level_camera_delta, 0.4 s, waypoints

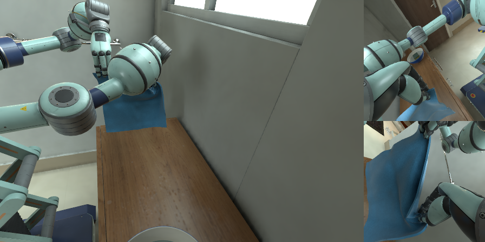R -91 298 745, 30 84 45, -83 0 56, 0, tips 15 38 125, 22 51 126, 3 49 127, -12 47 121. L -267 243 653, -1 100 1, -37 -1 93, 0, tips 16 -39 124, 21 -50 126, 3 -50 127, -12 -47 122. Camera 548, 6 53 84, 99 -11 0

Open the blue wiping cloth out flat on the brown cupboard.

R508508503504501497500t504539478i496475487m502486492 L508506503t505462479i497525487m503515492r500500500
